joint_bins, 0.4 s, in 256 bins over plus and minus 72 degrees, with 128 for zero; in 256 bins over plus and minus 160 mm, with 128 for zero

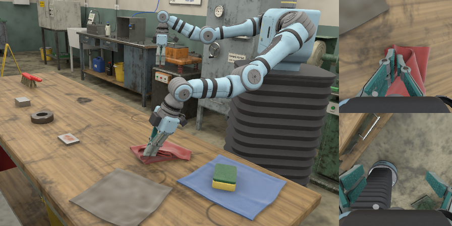R joints 70 0 45 0 -115 0, 553 -212 208, 0 0 -100, 0 -100 0, 120. L joints 44 31 42 32 -71 10, 538 460 39, 37 -2 -93, 52 -83 22, 3. Torso joints 420. Camera 462 1321 484, 2 -94 -34, -100 -4 5

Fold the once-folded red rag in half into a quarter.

128 128 128 128 128 128 255 130 128 132 127 123 130 11 128
